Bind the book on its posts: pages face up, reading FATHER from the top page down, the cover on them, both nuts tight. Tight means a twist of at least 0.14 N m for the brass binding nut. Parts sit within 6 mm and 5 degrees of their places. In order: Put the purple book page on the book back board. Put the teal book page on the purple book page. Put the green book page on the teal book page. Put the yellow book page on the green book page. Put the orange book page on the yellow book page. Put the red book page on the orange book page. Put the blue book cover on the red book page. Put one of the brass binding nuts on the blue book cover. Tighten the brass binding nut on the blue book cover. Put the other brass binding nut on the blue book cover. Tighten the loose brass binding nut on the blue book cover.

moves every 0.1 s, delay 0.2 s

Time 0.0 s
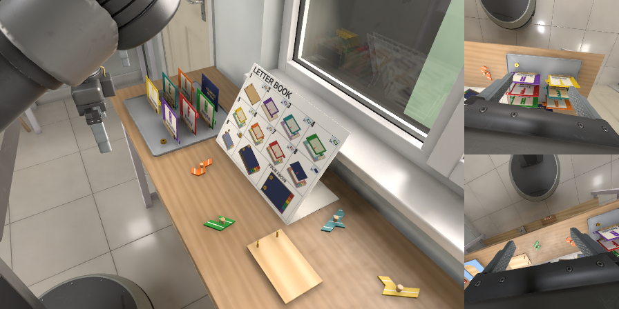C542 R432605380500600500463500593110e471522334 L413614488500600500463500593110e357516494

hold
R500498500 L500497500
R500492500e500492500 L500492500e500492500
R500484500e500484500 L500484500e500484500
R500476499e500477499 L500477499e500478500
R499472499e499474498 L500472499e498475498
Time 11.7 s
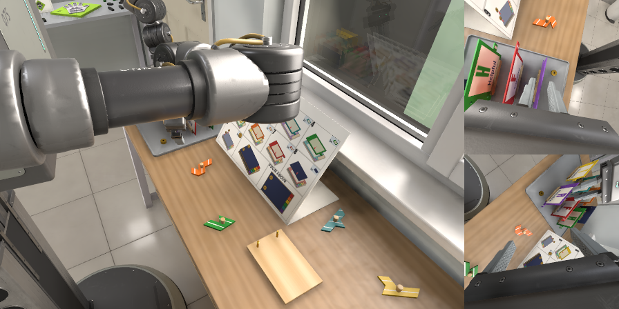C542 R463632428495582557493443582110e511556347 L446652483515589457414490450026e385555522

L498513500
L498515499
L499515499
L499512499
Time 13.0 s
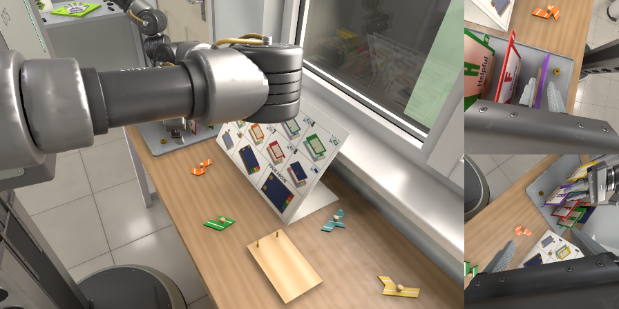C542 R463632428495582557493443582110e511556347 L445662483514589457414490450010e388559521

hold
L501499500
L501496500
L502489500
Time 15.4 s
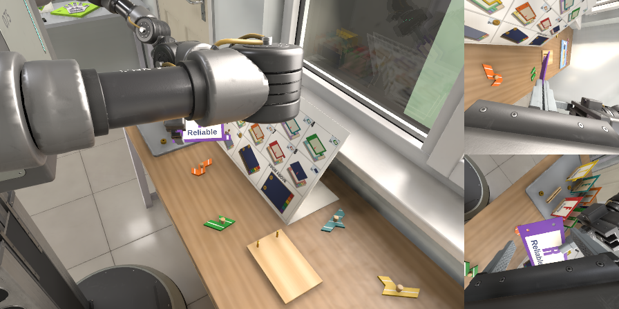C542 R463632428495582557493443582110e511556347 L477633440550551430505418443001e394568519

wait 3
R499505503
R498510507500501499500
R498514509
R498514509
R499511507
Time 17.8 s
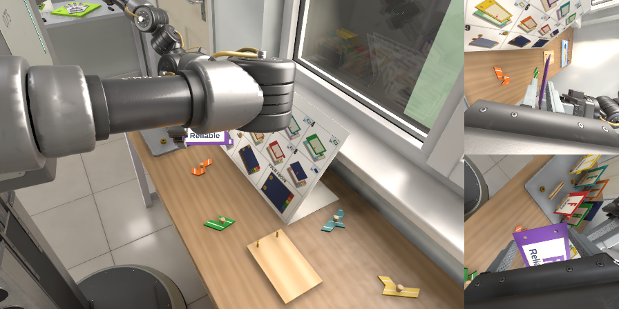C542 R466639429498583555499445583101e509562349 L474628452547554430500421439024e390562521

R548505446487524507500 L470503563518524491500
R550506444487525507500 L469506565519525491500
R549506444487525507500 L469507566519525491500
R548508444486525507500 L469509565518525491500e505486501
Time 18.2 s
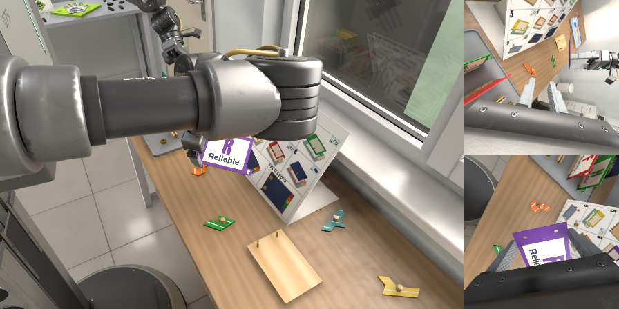C542 R483641409505591541530459586101e515556337 L463628477534564431471438427026e382554522

R548509444486525507500 L469512565518525491500e509487501
R548511444487525507500 L470516565519525491500
R546514445487524507500 L471519564519525491500
R543519448487524507500 L473525561518524492500
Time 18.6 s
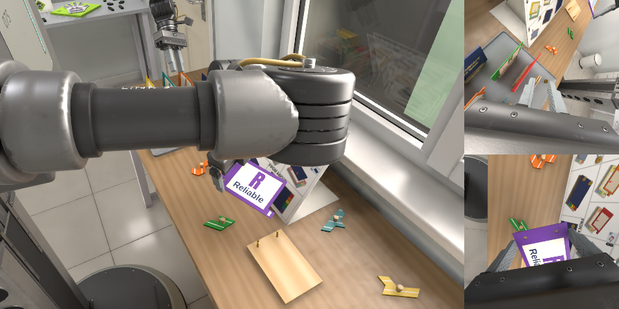C542 R503644387507598521562479576101e519552322 L450632503522577440439462430026e382549523

R539522453489521506500 L476531555517521493500
R530523464492516504500 L481535543513516495500
R521522475495510502500 L486534530508510497500
R511517486 L492527517504505498500
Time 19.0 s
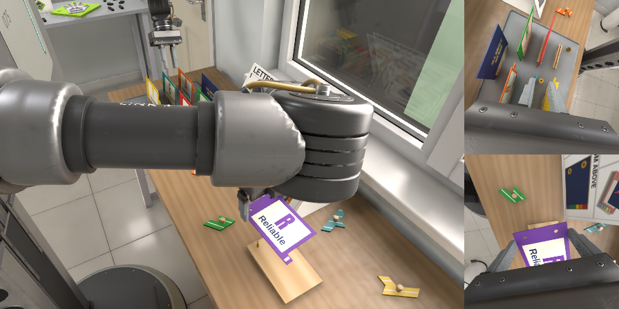C542 R521653365501600503585498553101e521555310 L439644528515588454416487447026e389549522

R506510493499501500500 L495518509
R502504498 L498509504
hold
hold
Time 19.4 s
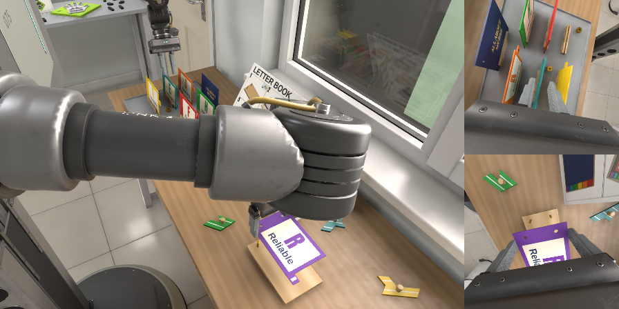C542 R524658361500600500587500549101e520558309 L437652533514589456414490451026e392553522

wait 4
R499499501
R498499503
R498499505
R498499505
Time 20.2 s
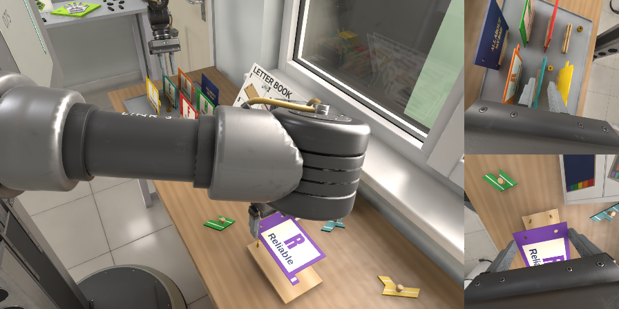C542 R524658361500600500587500549101e520558309 L437652533514589457414490451026e392553522

hold
hold
R500499500500499500500
hold
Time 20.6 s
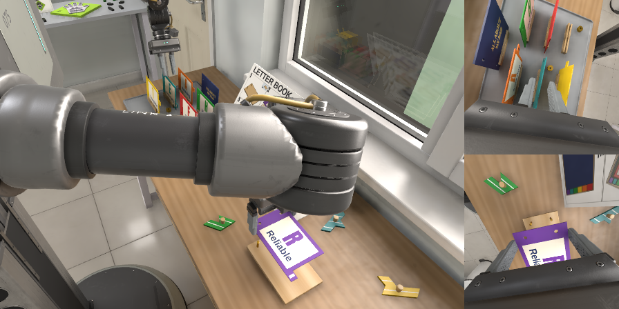C542 R523658363500600500587500549101e520558311 L437652533514589457414490451026e392553522

R500500500
hold
hold
hold
R500505500 L500502499
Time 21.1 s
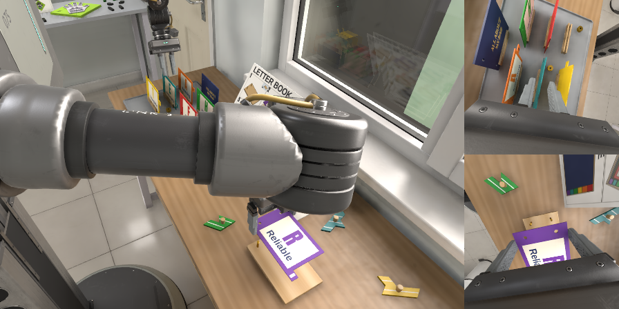C542 R523657363500600500586500550101e520558311 L437652533514589457414490451026e392553522

R500511500 L499505499
R500519499 L499509500
R500524499 L499511500
R500526500 L498512499
R500525500 L498512499
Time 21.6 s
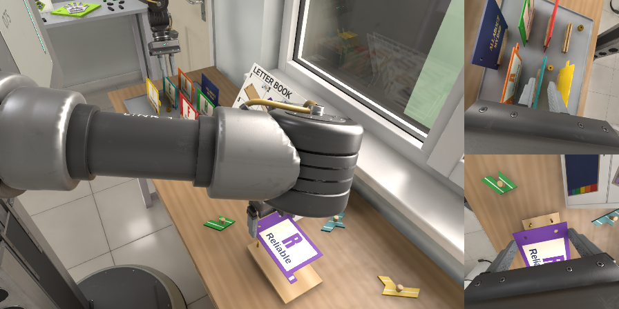C542 R523662363500600500587500550101e520560311 L437654533514589457414490451026e393554522

R500521500e497511507 L499512499
R500517500 L499511500
R500513500 L499508500
R499510500 L499505500
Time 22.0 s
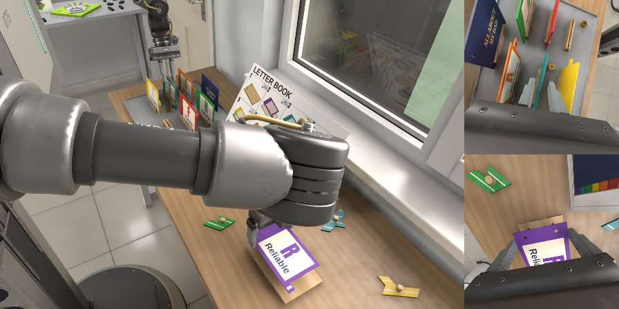C542 R523672363500600500587500550101e518567314 L436659533514589457414490451026e394557521

R500506500
R500504499
R500502499
hold
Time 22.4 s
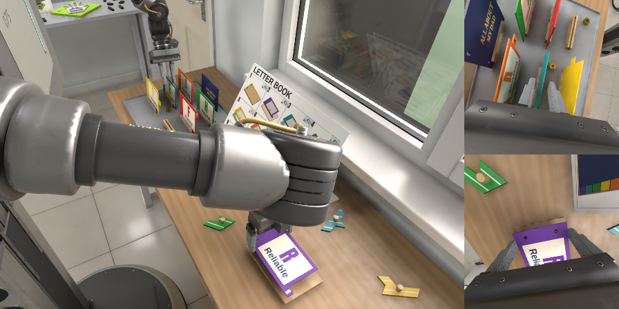C542 R523676363500600500586500550101e517569315 L436662533514589457414490451026e395559521

R500500500
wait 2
R500505500 L500499500500500500474
R500509500
R499512500 L500500500
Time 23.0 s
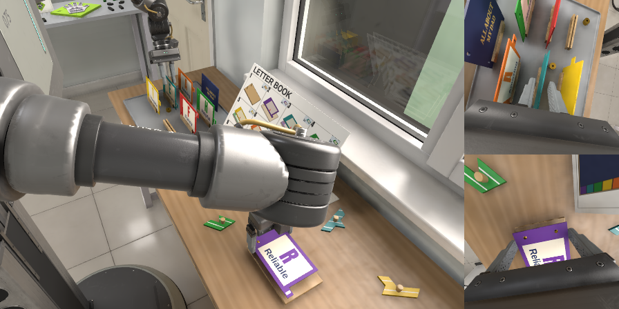C542 R523677363500600500587500550101e517570315 L436662533514589457414490451026e395559521

R500511500500500500514
hold
hold
R500500500
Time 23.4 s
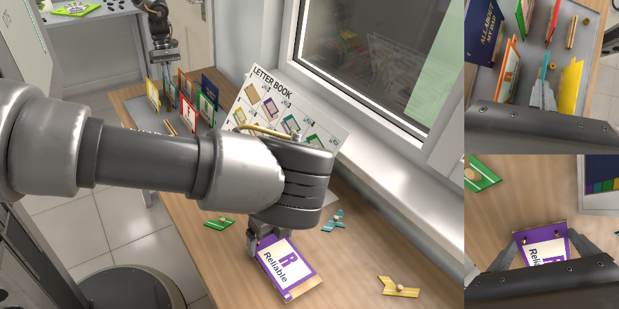C542 R523681363500600500587500550105e516573316 L436662533514589457414490451001e395559521

L500499499
R500495500 L501496499
R500488500 L501490500
R500476499 L501478501
R499467500 L503465502
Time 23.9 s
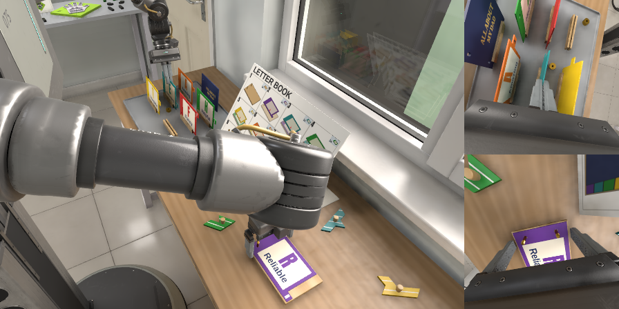C542 R523681363500600500587500550110e516573316 L436661532514589457414490451001e394559521

R498460502501498499500 L504452501
R494457507503494498500 L507443498499498501500
R487456515506488497500 L509445486495494503500
R479457524509482496500 L514452471491489505500
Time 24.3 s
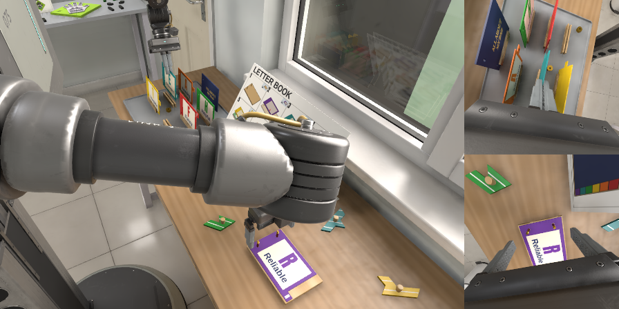C542 R523669364500600501586499551110e519564313 L438648533514589457414490451001e391551522

R472463532511479495500 L519468455487483507500
R467469537511478494500 L523482443484480509500
R463474541511478494500 L525493437482478509500e489506499
R462476543512478494500 L526498435482478509500
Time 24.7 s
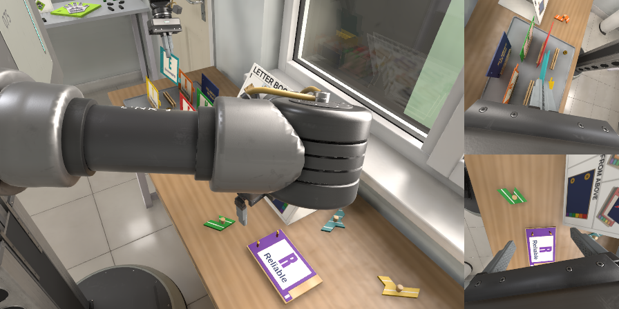C542 R515652372505599513572488568110e521554310 L443629523516585450423480440001e385544523

R461480543512478495500 L525501434482477509500
R459481544512478494500 L526502433482477509500
R458483544512477494500 L527504433482477508500
R458485544512477494500e495501527 L527505435482477508500
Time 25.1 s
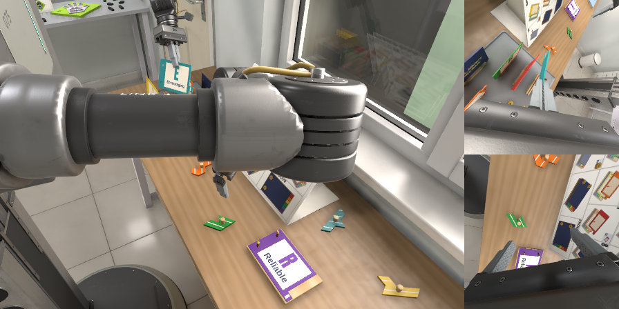C542 R500642389507595530547470583110e520552317 L453628498523575437447455428001e382548523

R458486544512478494500e493505528 L527506436483477508500
R458488543511479494500e493509528 L527506436483477508500
R460490541510481495500e491511528 L526506437483478508500
R464492537508485497500e490508528 L525505441484480507500
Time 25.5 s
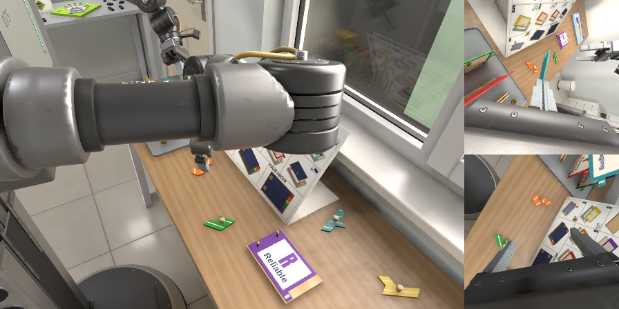C542 R483636407503588547516453587110e518553329 L464630472535563430477434429001e382554522

R469494531505491498500 L522505449488485505500
R475496525503496499500 L517504458493491503500
R483498517 L511503472
R489499510 L506502482499498500500
